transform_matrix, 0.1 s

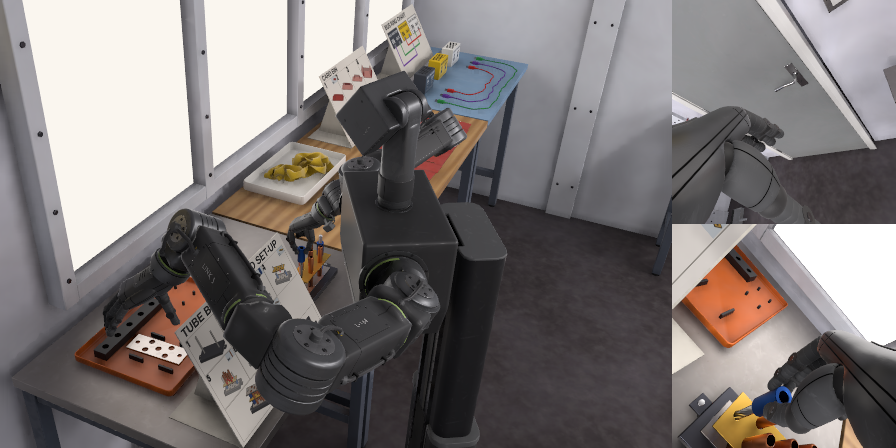R 181 -449 1008, 1 -1 -100, 93 -38 1, 11, tips 12 25 105, 20 47 106, 5 51 105, -8 35 47, -18 35 43. L 493 166 1297, 0 0 -100, -100 0 0, 81, tips 13 10 103, 18 -89 104, 3 -90 105, -11 -90 102, -24 -88 86. Base. Camera 322 1102 2071, -13 -84 -53, -99 12 4
right matrix: 0.375 0.927 0.007 0.181 0.927 -0.375 -0.012 -0.449 -0.009 0.011 -1.000 1.008; gripper: 0.011; thumb: 0.012 0.025 0.105; index: 0.020 0.047 0.106; middle: 0.005 0.051 0.105; ring: -0.008 0.035 0.047; little: -0.018 0.035 0.043
left matrix: 0.000 -1.000 -0.002 0.493 -1.000 0.000 0.000 0.166 0.000 0.002 -1.000 1.297; gripper: 0.081; thumb: 0.013 0.010 0.103; index: 0.018 -0.089 0.104; middle: 0.003 -0.090 0.105; ring: -0.011 -0.090 0.102; little: -0.024 -0.088 0.086
base: 0.000 0.000 0.000

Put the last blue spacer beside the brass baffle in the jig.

right matrix: 0.374 0.927 0.006 0.180 0.927 -0.374 -0.012 -0.450 -0.009 0.010 -1.000 1.000; gripper: 0.000; thumb: 0.014 0.036 0.102; index: 0.018 0.041 0.104; middle: 0.005 0.046 0.103; ring: -0.008 0.035 0.048
left matrix: 0.000 -1.000 -0.003 0.493 -1.000 0.000 0.000 0.166 0.000 0.003 -1.000 1.297
